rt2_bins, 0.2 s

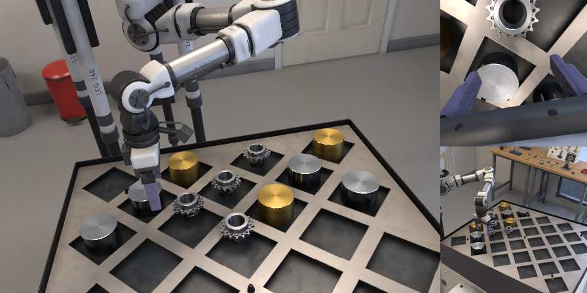R 612 -197 83, 11 -5 -99, 90 -41 12, 93. Base. Camera 1188 -353 676, -66 37 -65, 55 83 -8

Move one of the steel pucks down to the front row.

0 128 128 128 128 128 128 38 112 124 128
